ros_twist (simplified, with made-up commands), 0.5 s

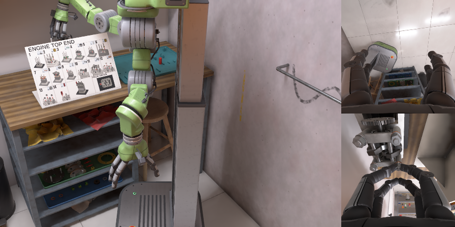R 559 -510 1029, 31 19 -93, -53 85 0, 4, tips 18 -10 146, 18 9 145, -18 5 145, -18 -4 145. L 96 467 925, 0 0 -100, 93 37 0, 126, tips 18 74 147, 18 -74 147, -18 -74 147, -18 74 147. Base. Camera 22 1412 1782, -4 -84 -54, -100 3 2

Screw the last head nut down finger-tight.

right_twist: {linear: {x: 0.002, y: -0.022, z: 0.000}, angular: {x: 0.01, y: -0.05, z: -1.58}}
right_gripper: {position: 0.000}
right_thumb: {thumb_x: 0.000, thumb_y: 0.000, thumb_z: 0.000}
right_index: {index_x: 0.000, index_y: 0.000, index_z: 0.000}
right_middle: {middle_x: 0.000, middle_y: 0.000, middle_z: 0.000}
right_ring: {ring_x: 0.000, ring_y: 0.000, ring_z: 0.000}
left_twist: {linear: {x: 0.000, y: 0.000, z: 0.000}, angular: {x: 0.00, y: 0.00, z: 0.00}}
left_gripper: {position: 0.126}
left_thumb: {thumb_x: 0.000, thumb_y: 0.000, thumb_z: 0.000}
left_index: {index_x: 0.000, index_y: 0.000, index_z: 0.000}
left_middle: {middle_x: 0.000, middle_y: 0.000, middle_z: 0.000}
left_ring: {ring_x: 0.000, ring_y: 0.000, ring_z: 0.000}
cmd_vel: {linear: {x: 0.000, y: 0.000}, angular: {z: 0.000}}
